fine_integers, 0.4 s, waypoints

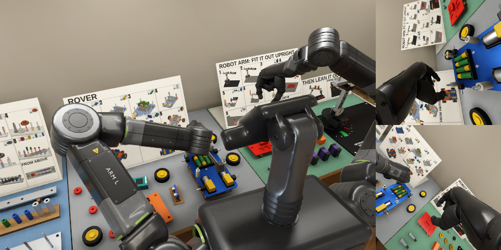R 409 -187 305, 0 0 -100, 92 40 0, 17, tips 15 24 124, 15 69 126, 6 44 74, -10 40 66, -21 40 59. L 473 47 120, 52 36 -78, -59 80 -2, 16, tips 15 -25 124, 15 -69 125, 7 -43 74, -10 -40 66, -21 -39 60. Base. Camera -156 249 758, 73 -23 -64, -30 -95 0
40937,-18710,30537,-17239,-26236,-38,1722,1536,2423,12408,1543,6934,12568,649,4357,7373,-985,4012,6577,-2088,3957,5933,47305,4736,12020,-7849,23479,2462,1635,1504,-2497,12440,1524,-6942,12545,658,-4322,7386,-977,-4000,6594,-2100,-3865,5964,0,0,0

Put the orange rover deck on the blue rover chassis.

40908,-18636,30565,-17246,-26248,-14,1795,1579,2379,12465,1532,6842,12536,645,4373,7385,-988,4012,6582,-2104,3923,5995,42417,12824,14818,-6551,26952,1342,1624,1504,-2508,12441,1512,-6910,12538,572,-4335,7371,-981,-3991,6588,-2080,-3861,5964,-4,-11,1
